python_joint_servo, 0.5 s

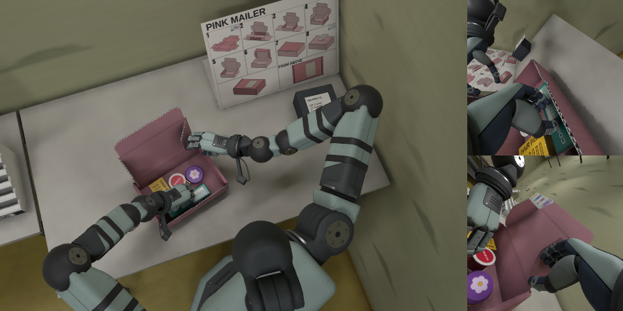R joints 123 60 16 133 -30 26 -98, 468 -160 928, 45 30 -84, 70 47 54, 36, tips 13 15 105, 18 64 105, 3 63 105, -10 64 102. L joints 113 10 38 108 1 -7 -85, 398 -35 832, 0 0 -100, 1 100 0, 31, tips 13 -19 104, 17 -62 105, 3 -63 105, -11 -64 102. Torso joints 708. Base. Camera 75 55 2143, 24 -22 -95, -66 -75 0
right.servo_j([2.147, 1.043, 0.276, 2.318, -0.519, 0.449, -1.709])
right.gripper.move(0.036)
right.move_thumb(0.013, 0.015, 0.105)
right.move_index(0.018, 0.064, 0.105)
right.move_middle(0.003, 0.063, 0.105)
right.move_ring(-0.010, 0.064, 0.102)
left.servo_j([1.964, 0.175, 0.655, 1.877, 0.015, -0.116, -1.481])
left.gripper.move(0.031)
left.move_thumb(0.013, -0.019, 0.104)
left.move_index(0.017, -0.062, 0.105)
left.move_middle(0.003, -0.063, 0.105)
left.move_ring(-0.011, -0.064, 0.102)
torso.move(0.708)
base.move(0.000, 0.000, 0.000)

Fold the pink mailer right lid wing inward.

right.servo_j([2.306, 1.137, 0.152, 2.346, -0.414, 0.352, -1.708])
right.gripper.move(0.037)
right.move_thumb(0.013, 0.014, 0.105)
right.move_middle(0.004, 0.067, 0.106)
left.servo_j([1.941, 0.173, 0.644, 1.867, 0.012, -0.110, -1.493])
left.gripper.move(0.034)
left.move_thumb(0.013, -0.017, 0.105)
